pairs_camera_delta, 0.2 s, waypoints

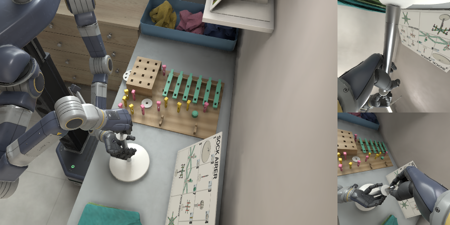R -164 54 868, -4 51 86, 90 -36 26, 0, tips 12 35 124, 17 54 125, 7 44 74, -10 41 65, -22 40 59. L -140 124 985, 77 -28 -58, -5 -93 37, 29, tips 15 -25 124, 21 -69 125, 4 -69 125, -13 -69 122, -27 -72 109. Base. Camera 1893, 3 -51 -86

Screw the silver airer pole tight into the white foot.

R: position x=+0 y=+1 z=+0 rotation rx=-0.1 ry=+0.0 rz=+0.1 grip=+6 thumb thumb_x=+4 thumb_y=-6 thumb_z=+0 index index_x=-2 index_y=+7 index_z=+0 middle middle_x=+0 middle_y=+0 middle_z=+0 ring ring_x=+0 ring_y=+0 ring_z=+0 little little_x=+0 little_y=+0 little_z=+0 | L: position x=+0 y=+0 z=+0 grip=+1 thumb thumb_x=+0 thumb_y=+0 thumb_z=+0 index index_x=+0 index_y=+0 index_z=+0 middle middle_x=+0 middle_y=+0 middle_z=+0 ring ring_x=+0 ring_y=+0 ring_z=+0 little little_x=+0 little_y=+0 little_z=+0 | base forward=+0 left=+0 turn_left=+0.0
